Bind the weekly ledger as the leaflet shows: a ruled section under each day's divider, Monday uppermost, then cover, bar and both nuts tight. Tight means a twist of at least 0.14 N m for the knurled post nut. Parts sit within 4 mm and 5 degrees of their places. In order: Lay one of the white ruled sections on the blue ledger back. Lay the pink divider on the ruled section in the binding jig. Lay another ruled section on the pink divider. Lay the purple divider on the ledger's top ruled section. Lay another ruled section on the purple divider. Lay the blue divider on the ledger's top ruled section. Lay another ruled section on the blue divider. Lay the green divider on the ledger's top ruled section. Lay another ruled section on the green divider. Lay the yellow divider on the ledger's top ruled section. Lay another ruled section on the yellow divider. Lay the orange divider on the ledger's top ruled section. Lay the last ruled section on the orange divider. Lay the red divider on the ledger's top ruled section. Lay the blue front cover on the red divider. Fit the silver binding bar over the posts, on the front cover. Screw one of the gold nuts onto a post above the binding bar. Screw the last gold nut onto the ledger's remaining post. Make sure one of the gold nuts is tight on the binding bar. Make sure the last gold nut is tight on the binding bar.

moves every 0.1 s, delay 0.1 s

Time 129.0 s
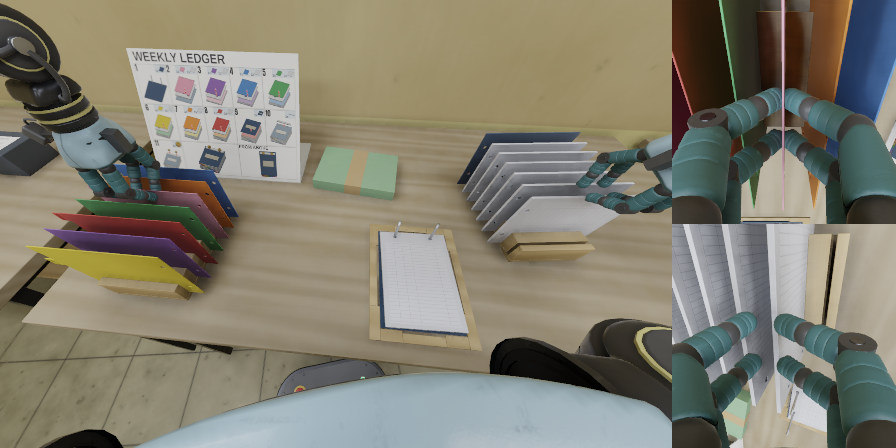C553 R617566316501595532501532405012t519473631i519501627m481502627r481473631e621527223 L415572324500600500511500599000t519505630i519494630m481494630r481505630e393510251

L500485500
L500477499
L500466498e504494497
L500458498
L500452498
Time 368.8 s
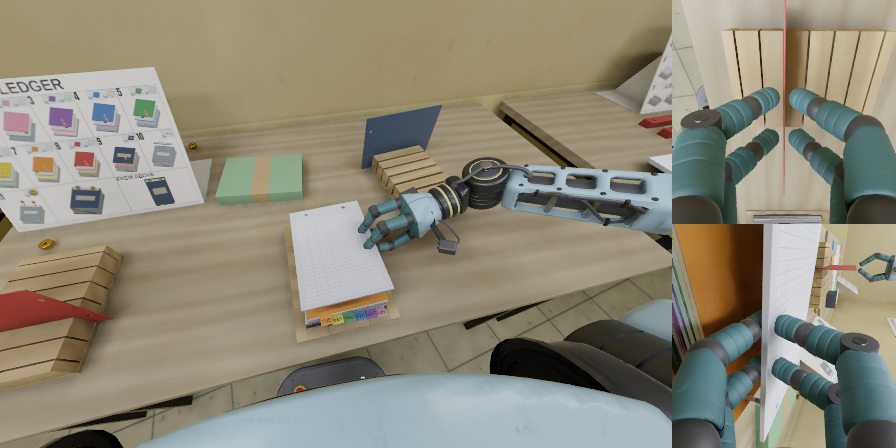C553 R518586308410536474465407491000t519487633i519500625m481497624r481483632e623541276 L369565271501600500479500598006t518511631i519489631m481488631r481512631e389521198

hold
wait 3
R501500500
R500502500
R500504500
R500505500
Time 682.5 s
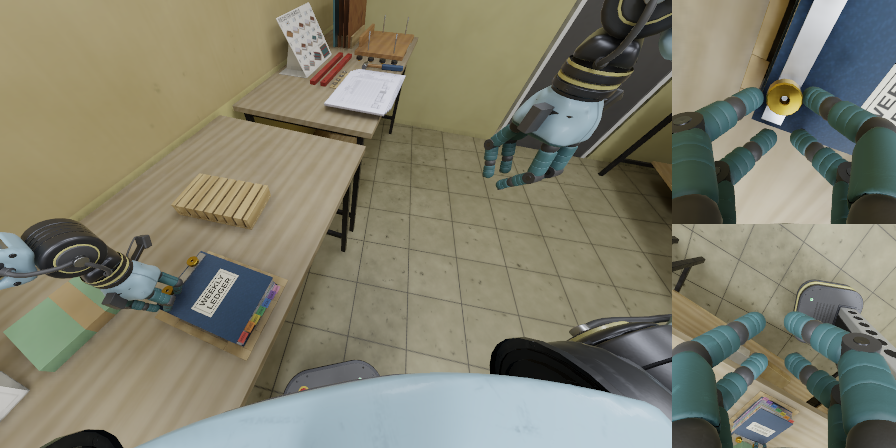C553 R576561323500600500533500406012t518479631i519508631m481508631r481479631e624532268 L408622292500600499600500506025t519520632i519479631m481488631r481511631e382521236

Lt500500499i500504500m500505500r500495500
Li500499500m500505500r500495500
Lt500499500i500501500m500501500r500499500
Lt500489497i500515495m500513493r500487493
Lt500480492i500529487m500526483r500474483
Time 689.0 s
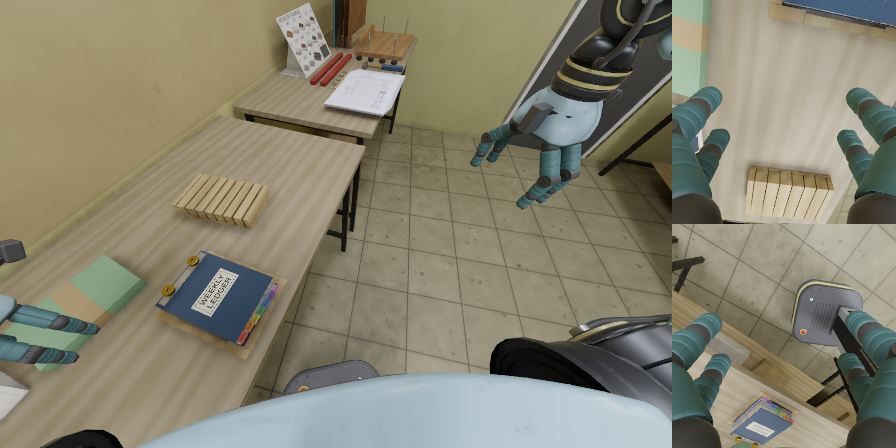C553 R576561323500600500533500406089t518448631i519553631m481553631r481447631e623532269 L396585265500600501598500481090t519553631i519447631m481447631r481553631e400513188

L494487484499499500500
hold
hold
L499499498
hold
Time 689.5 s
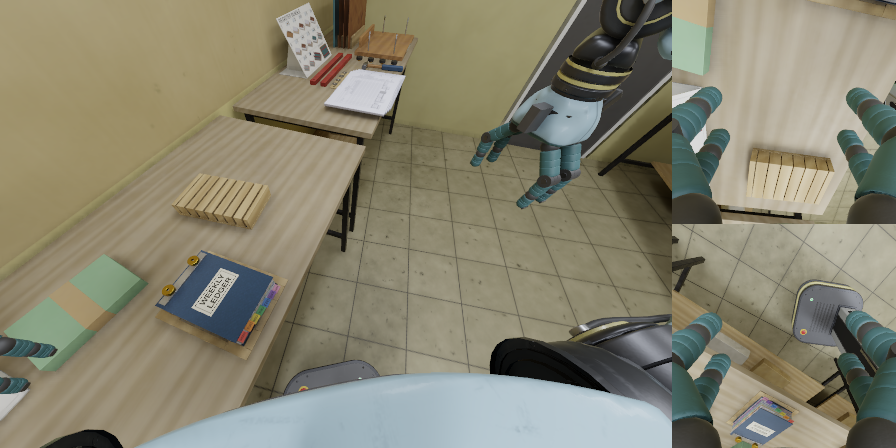C553 R576561323500600500533500406089t518448631i519553631m481553631r481447631e624532269 L394580260500600500598500481090t519553631i519447631m481447631r481553631e402517183

hold
hold
hold
hold
hold
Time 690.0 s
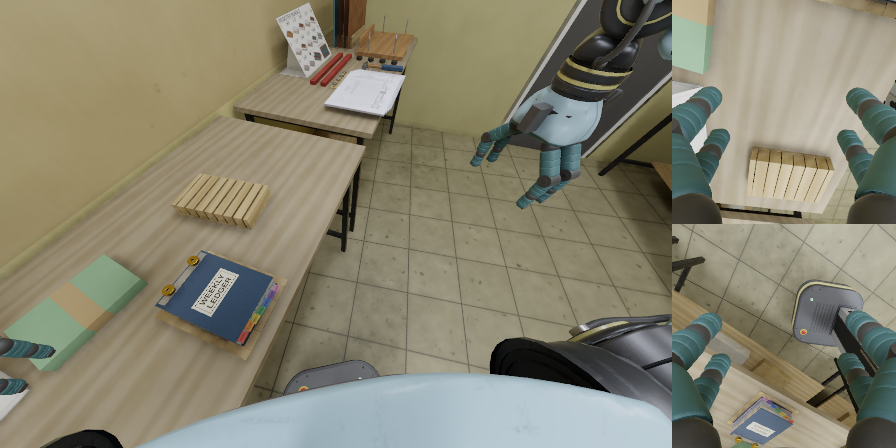C553 R576561323500600500533500406089t518448631i519553631m481553631r481447631e624532269 L394580260500600500598500481090t519553631i519447631m481447631r481553631e402517183

hold
hold
hold
hold
hold
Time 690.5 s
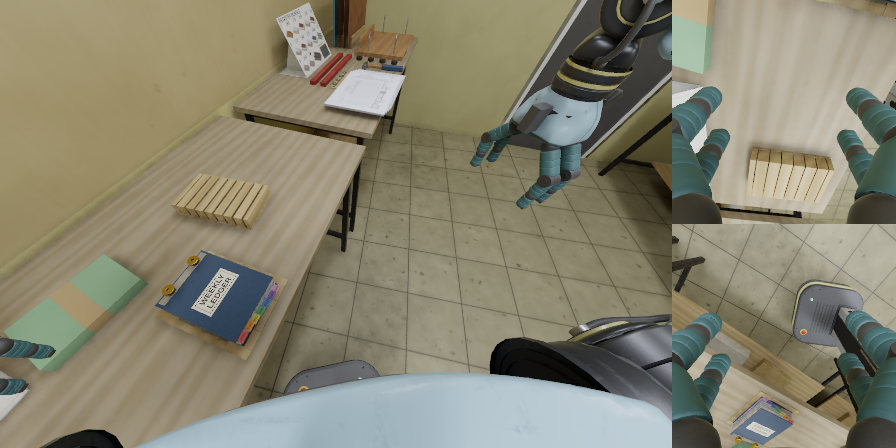C553 R576561323500600500533500406089t518448631i519553631m481553631r481447631e624532269 L394580260500600500598500481090t519553631i519447631m481447631r481553631e402517183

done
